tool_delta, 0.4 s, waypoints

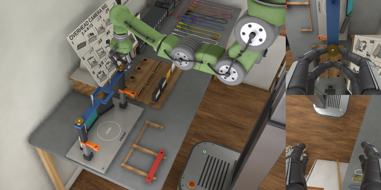R 567 942 1193, 0 100 0, -96 0 26, 126, tips 18 -74 147, 18 74 147, -18 74 147, -18 -74 147. L -87 853 974, 0 100 0, -90 0 44, 23, tips 19 19 147, 18 -21 146, -18 -6 142, -18 6 142. Base. Camera 1133, 0 73 68, 100 0 0

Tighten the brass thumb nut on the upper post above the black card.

R500500500500500500500m500500500r500500500 L509484500500500613485t500486495i500520493m500505498r500495497 B500500500
